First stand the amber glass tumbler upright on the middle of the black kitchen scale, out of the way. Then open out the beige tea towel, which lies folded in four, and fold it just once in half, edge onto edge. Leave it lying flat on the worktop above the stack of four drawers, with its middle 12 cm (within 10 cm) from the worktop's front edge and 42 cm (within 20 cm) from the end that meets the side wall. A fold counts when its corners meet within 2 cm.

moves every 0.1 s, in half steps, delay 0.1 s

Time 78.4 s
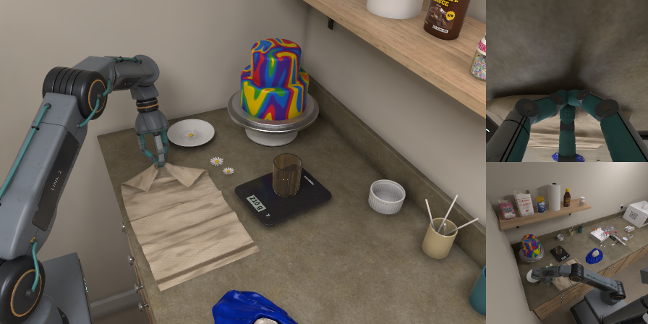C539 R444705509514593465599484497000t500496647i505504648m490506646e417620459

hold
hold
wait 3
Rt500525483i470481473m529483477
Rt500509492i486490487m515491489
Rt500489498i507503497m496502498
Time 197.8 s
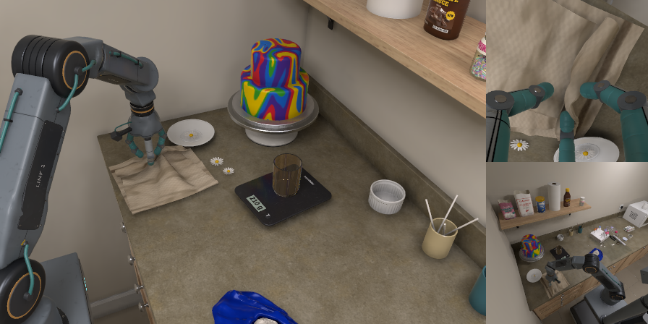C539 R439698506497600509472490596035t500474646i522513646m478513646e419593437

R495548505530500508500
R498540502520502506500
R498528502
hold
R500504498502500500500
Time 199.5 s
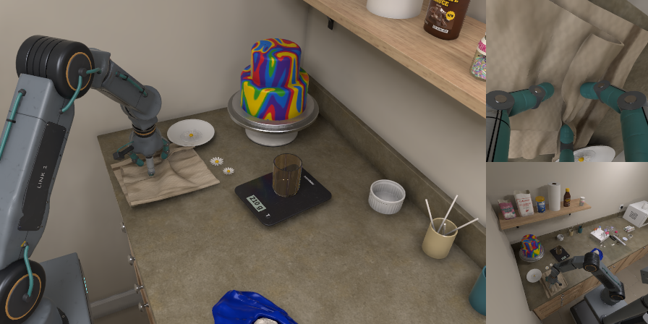C539 R438706507493597523473476593054t500475646i522513646m453527648e420594437

hold
hold
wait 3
R500502498
R500504498
hold
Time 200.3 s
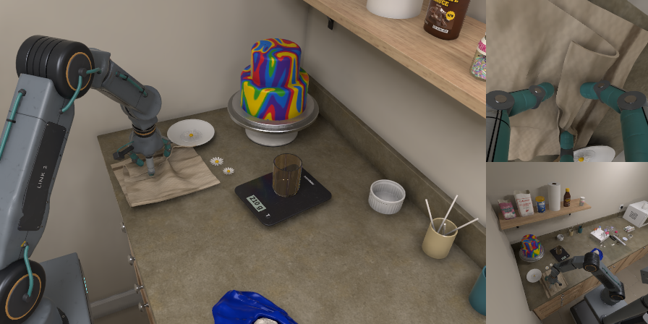C539 R438706507493597523473476593059t500475646i522513646m446531647e420594437

hold
Rt500499501
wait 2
Rm496502501
Rm496503501
Rm495503501
Rm495503500
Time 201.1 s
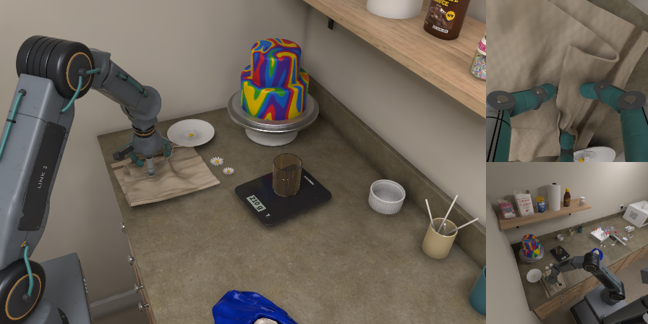C539 R438707507494597523473476593061t500477646i522513646m442533647e420594437

Rm494503500
Rm494503500
Rm494503499
Rm494504499
Rm493504498
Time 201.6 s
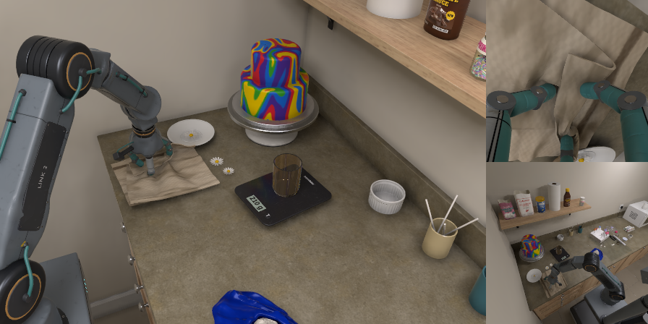C539 R438707507493597523473476593066t500477646i522513646m436537648e420594437

hold
Rm494504498
Rm494504498
Rm494504498
hold
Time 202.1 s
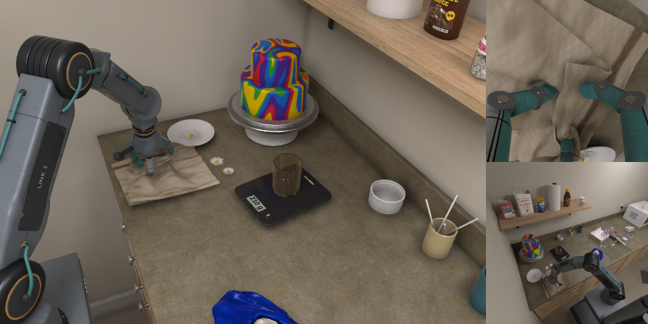C539 R438707507493597523473476593070t500477646i522513646m430540647e420594437

hold
hold
R500500498507500496500
R499500496513500491500
R497498495518500488500
R497498495520500488500
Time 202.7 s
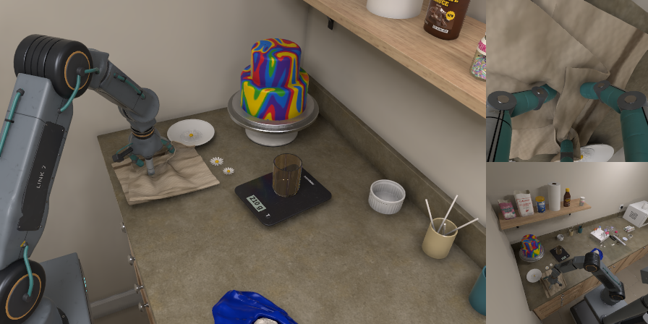C539 R437707507497596528472472592070t500478646i522513646m429541647e419593436

R497498495522500487500
R497498495522500487500
R495498495522500487500
R499498494520500488500
R501498494514500491500
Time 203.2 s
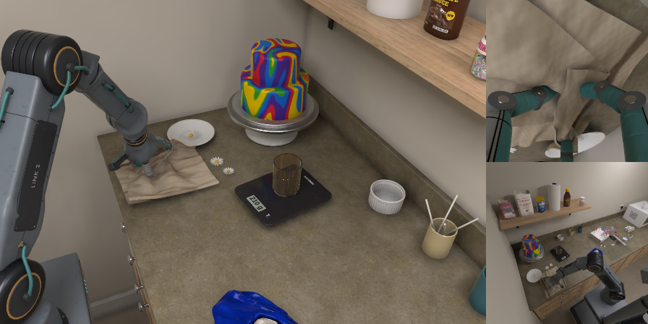C539 R437706507505590542469461587070t500478646i522513646m429541647e417589433

hold
hold
hold
hold
hold
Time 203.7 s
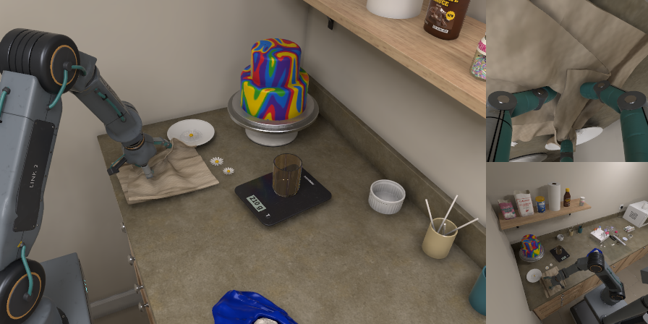C539 R437706507507589545468459586070t500478646i522513646m429541647e416589432

R502500498
R502502498
R502504498
R502506500
hold
R500504500
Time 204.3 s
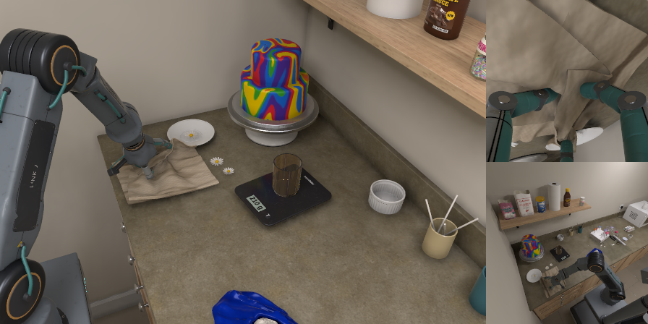C539 R437707507507589545468459586069t500480645i522513646m429541647e417589432

hold
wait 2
Rm493504496
Rm485509491
hold
Rm486509490
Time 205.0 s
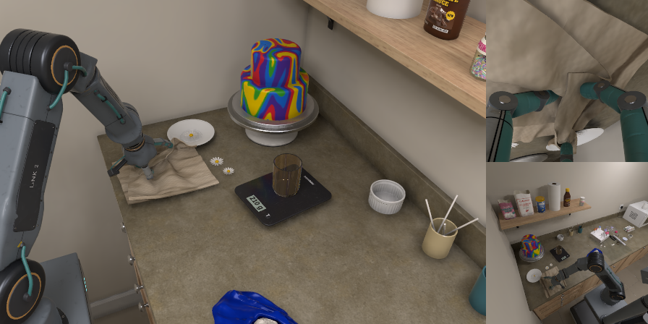C539 R437707506507589545468459586073t500481644i522513646m423544644e417589432

hold
hold
hold
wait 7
R498490502
R499478504
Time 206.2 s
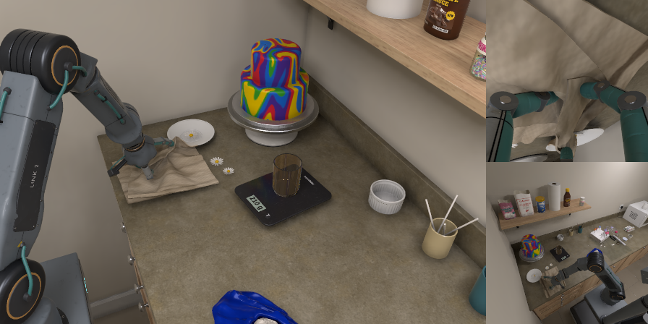C539 R437707507507589545468459586074t500482644i522513646m421545642e417589432

R497470507
R499466504
R498474502
hold
hold
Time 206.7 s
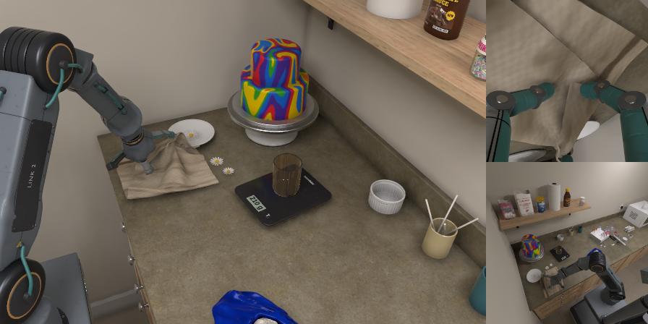C539 R437702508507589545468459585085t500475647i522513646m412551635e415587430

hold
hold
Rt500489500i509505500m505497504
Rm513493509
R502498498m515491509
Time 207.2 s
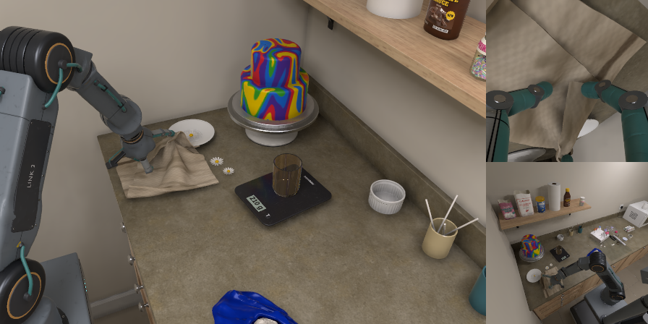C539 R437702508507589545468459586092t500467647i528516646m416549639e415587430

Rm515491508
Rm516491507
Rm516491506
Rm516491505
Rm516490504
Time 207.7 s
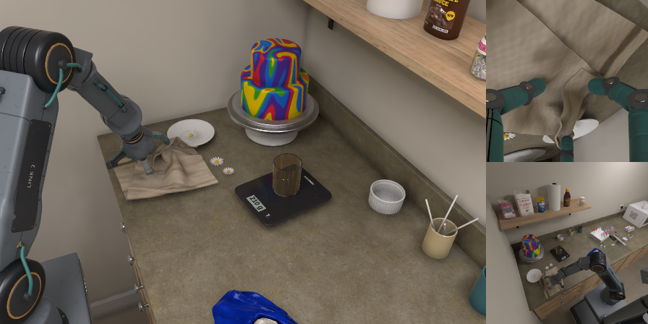C539 R437702508507589545468459586078t500464647i531518646m440535650e415587430

Rm517490502
Rm515492501
Rm511494500
Rm509495499
Rm507496498
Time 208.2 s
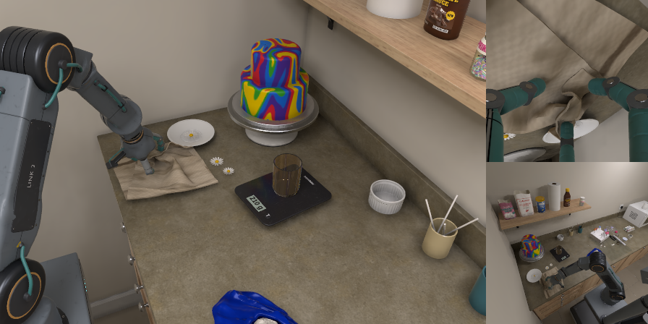C539 R437702508507589545468459586063t500464647i531518646m460523652e415587430

Rm505497498
Rm505497498
Rm505497498
R500498498500502500500m505497497
R496498501496508499500m504497498
R493498506491514496500
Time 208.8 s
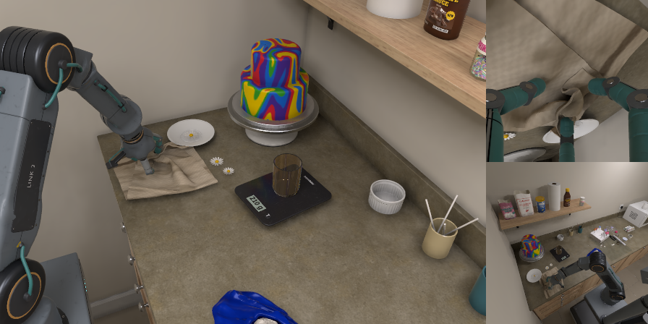C539 R437702508507589545469459586056t500464647i531518646m469518648e415587430

R494498509489520494500
R497498513486526493500
R495496515484532491500
R496496519482538489500
R494496520481540488500
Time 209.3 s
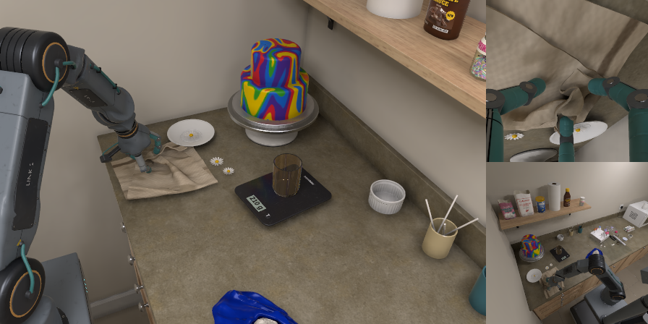C539 R435702510517592534482469593055t500464647i531518646m470517647e410589434

R494496520481540488500
R494496520482538489500
R495496515484528491500
R495498507491516496500
hold
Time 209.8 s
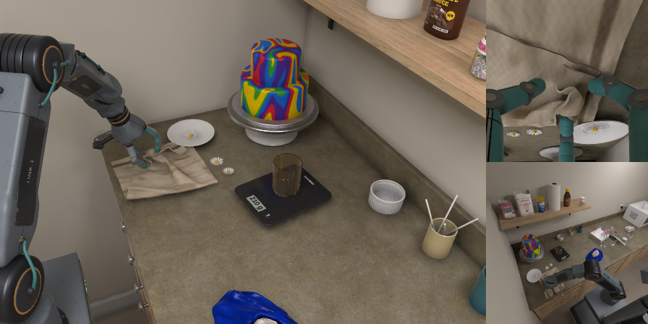C539 R434702514530594516504482598055t500464647i531518646m470517647e406595442

R500498498
hold
hold
R500506500
R498510502
R498510502
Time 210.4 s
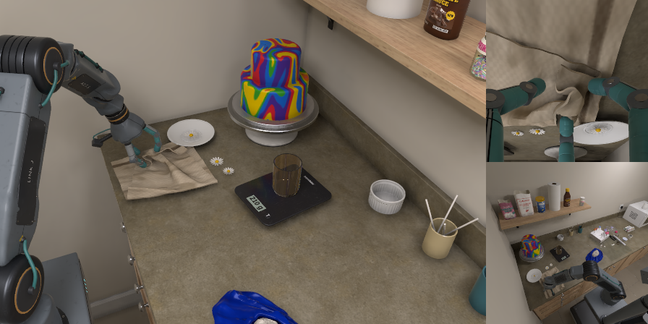C539 R434702514531594515506483598055t500464647i531518646m470517647e406596443

hold
R500500500
hold
hold
Rt500505503i496497502
Rt500508502i494497501
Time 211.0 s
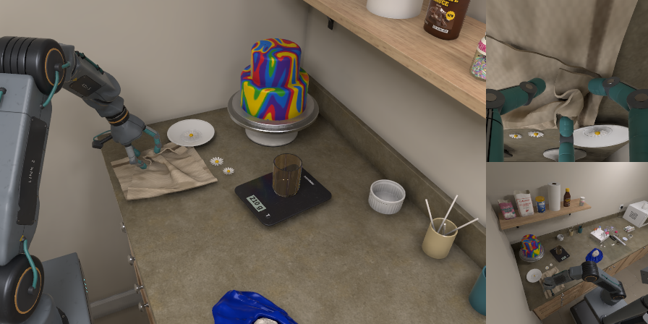C539 R434703514531594515506483598055t500464647i531518646m470517647e406596443

Rt500509501i493496500
Rt500513498i492495498
Rt500513497i492495498
Rt500512497i492496498
Rt500512497i493496499
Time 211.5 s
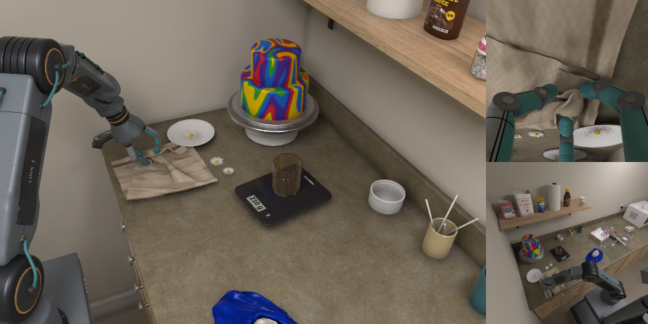C539 R434703514531594515506483598033t500483646i520511646m470517647e406596443

Rt500511497i493496498
Rt500511497i493496499
Rt500511496i493496498
Rt500509496i493496498
Ri493496497
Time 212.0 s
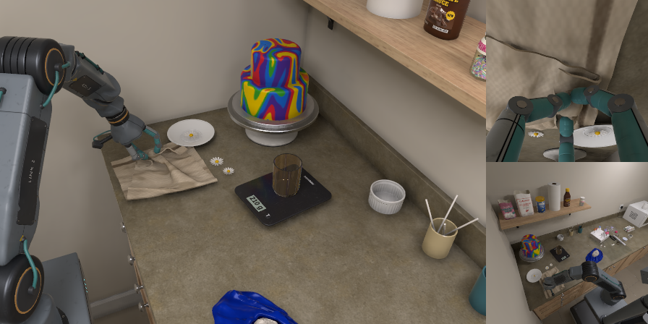C539 R434703514531594515506483598016t500499642i510506644m470517647e406596443

Ri493495497
Rt500503499i493495497
Ri493495497m490506501
Ri492495496m489507501
Rm489507501
Ri492494495m489507500
Rm489507500
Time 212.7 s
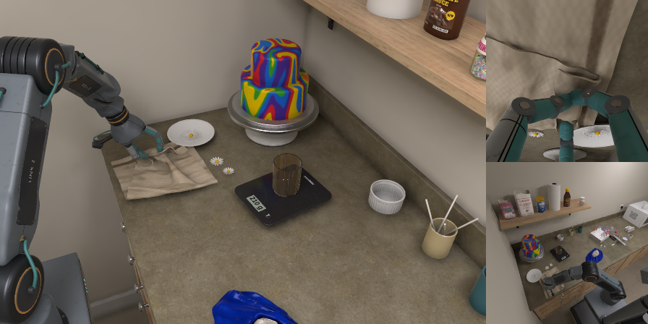C539 R434703514531594515506483598023t500499642i509506644m459523648e406596443

Ri492494495m489507499
Rm489507499
Rm490506499
Rm492504499
Rm494503499
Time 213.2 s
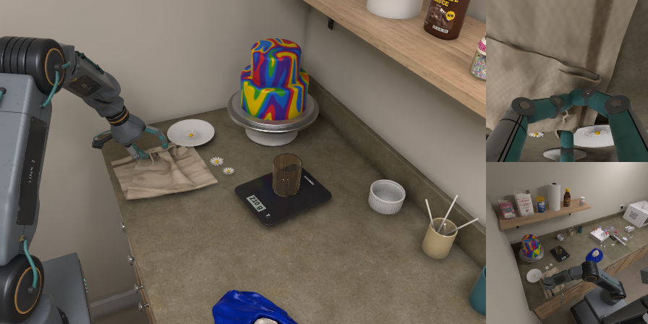C539 R434703514531594515506483598035t500499642i509506644m443533648e406596443

Rm495503499
hold
Rm497502500
Rm497502500
Rm497502500
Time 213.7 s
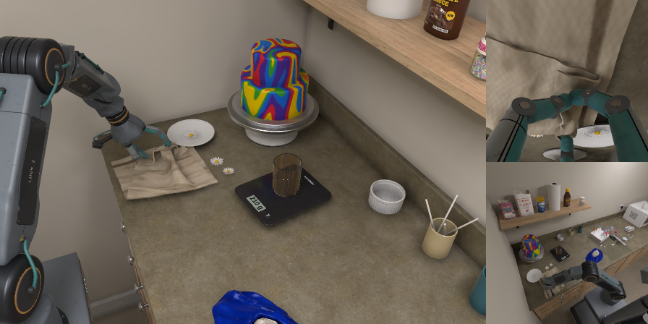C539 R434703514531594515506483598041t500499642i509506644m437537647e406596443

Rm497501500
Rm498501500
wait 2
Rt500491504i506503502m503498500
Rt500494499i505502499m511494503
Rt500494499i505502500m511494503
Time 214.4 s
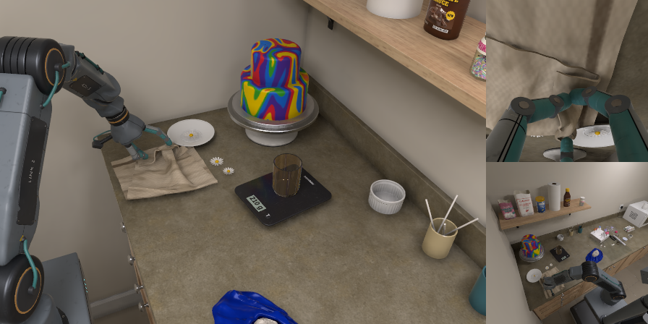C539 R434703514531594515506483598046t500494644i512507645m437536647e406596443

Rt500494499i505503500m511494502
Rt500490502i507504501m511493502
Rt500489503i507504501m511494501
Rt500489502i507504501m509495500
Rt500489502i508504501m507496500
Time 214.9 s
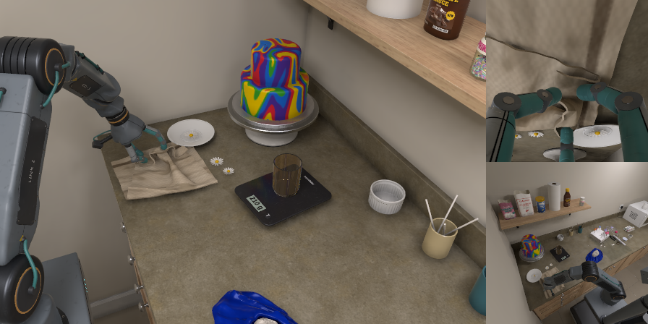C539 R434703514531594515506483598047t500483644i520511645m452528650e406596443

Rt500489502i508505501m505497499
Rt500488501i508505501m505497499
Rt500488501i507505501
Rm504498498
Ri503502500m504498498
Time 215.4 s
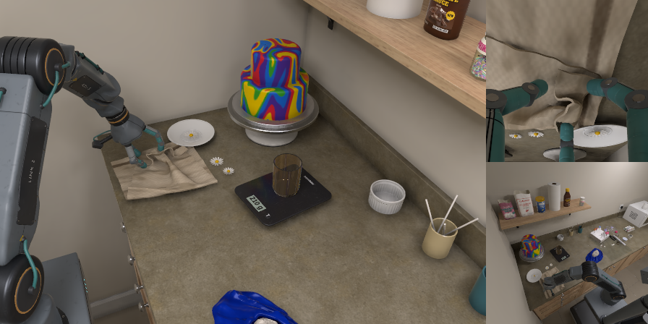C539 R434703514531594515506483598063t500464647i531518647m460523649e406596443

hold
Rm503499499
hold
R503500505495500507500
R508504519490500520500
R511510526487500527500
R509518525489500525500
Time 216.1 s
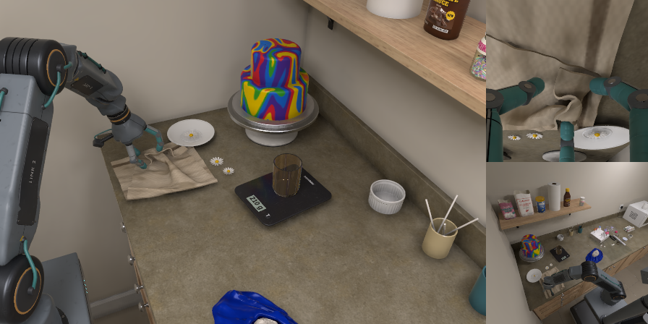C539 R434704516525596511507486599062t500463647i532519647m464521647e409599446

R505516515493500518500
R501510506
hold
hold
hold
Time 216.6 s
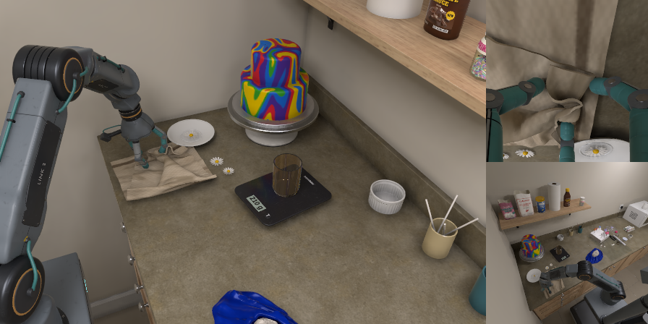C539 R435707519516598507508491599061t500463647i532519647m464521647e412603448

Rt500510500i494496500
Rt500506502i496497502
Rt500507502i496497502
Rt500507502i496497502
Rt500508501i494497501
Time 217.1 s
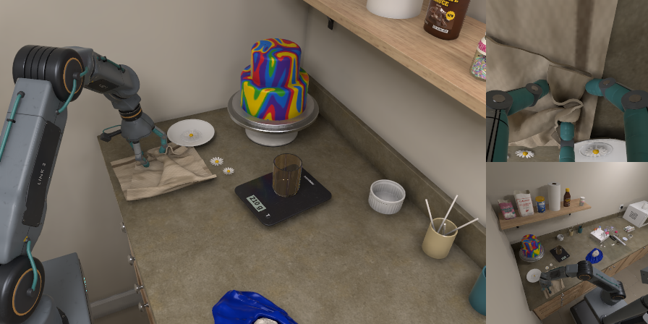C539 R435707519516598507508491599052t500471649i528516649m464521647e412603448

Rt500510499i493496500
Rt500512498i492496499
Rt500512497i492495498
Rt500512497i492495498
Rt500512497i492495498
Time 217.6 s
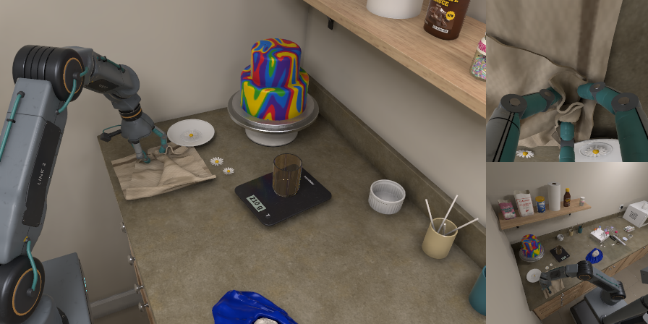C539 R435707519516598507508491599033t500488646i517510648m464521647e412603448

Rt500509497i492496498
Ri492496498
Ri492496497
Ri492495497
hold
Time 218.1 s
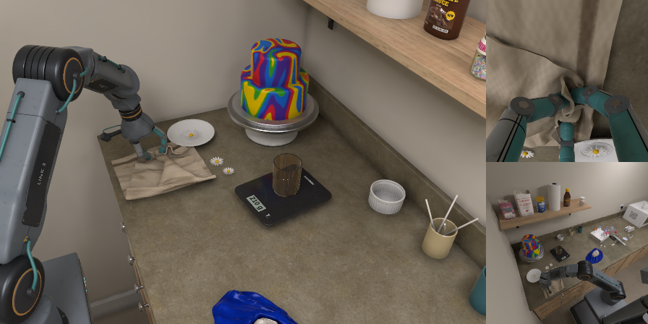C539 R435707519516598507508491599023t500496644i511507647m464521647e412603448

Ri492495496
hold
Ri492495496
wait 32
Rm497501500
Rm489506501
hold
Rm489506500
Rm489506499
